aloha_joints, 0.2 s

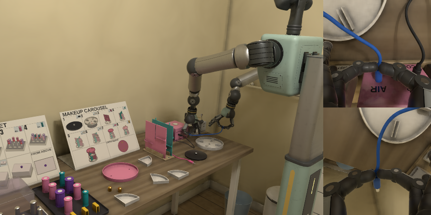R joints 68 34 -105 102 -55 -29 111, 471 -115 867, 18 11 -98, 76 62 21, 1, tips 0 -12 129, 23 86 140, 0 7 131, -23 86 140. L joints 75 10 -118 63 -54 -2 55, 575 93 830, 6 0 -100, 2 100 0, 0, tips 0 12 128, 23 -79 145, 0 -6 130, -23 -79 145. Torso joints 884. Base. Camera -628 1398 1492, 72 -64 -27, -65 -76 6
[1.316, 0.177, -2.066, 1.093, -0.949, -0.041, 0.962, 0.00, 0.000, 0.012, 0.128, 0.023, -0.079, 0.145, 0.000, -0.006, 0.130, -0.023, -0.079, 0.145, 1.195, 0.599, -1.825, 1.772, -0.960, -0.506, 1.935, 0.01, 0.000, -0.012, 0.129, 0.023, 0.086, 0.140, 0.000, 0.007, 0.131, -0.023, 0.086, 0.140, 0.884, 0.000, 0.000, 0.000]

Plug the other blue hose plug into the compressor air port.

[1.315, 0.152, -2.071, 1.032, -0.948, -0.016, 0.934, 0.00, 0.000, 0.003, 0.123, 0.023, -0.079, 0.145, 0.000, 0.009, 0.120, -0.023, -0.079, 0.145, 1.195, 0.596, -1.825, 1.763, -0.959, -0.500, 1.929, 0.00, 0.000, -0.008, 0.127, 0.023, 0.087, 0.140, 0.000, 0.001, 0.128, -0.023, 0.087, 0.140, 0.884, 0.000, 0.000, 0.000]
